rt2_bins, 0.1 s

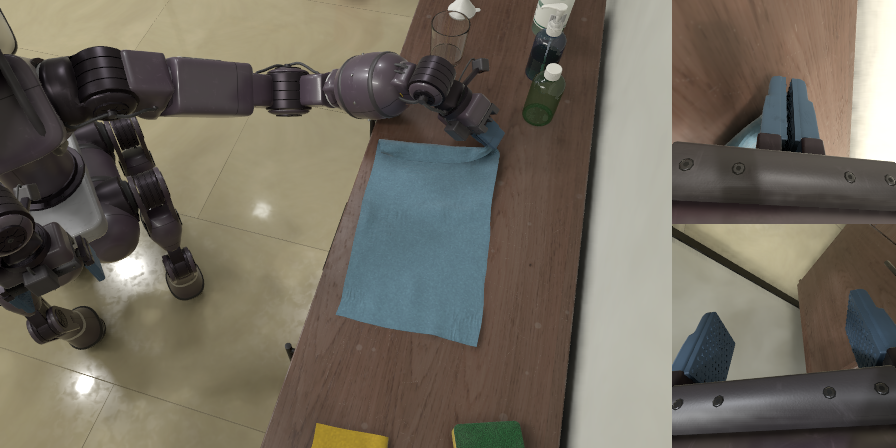R 587 75 955, 0 0 -100, 0 100 0, 94. L 606 848 836, 52 53 -67, 73 13 67, 3. Camera 1108 295 1691, -48 20 -85, 47 88 -5

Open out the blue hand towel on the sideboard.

0 128 128 128 128 128 128 0 128 128 128 128 128 128 164
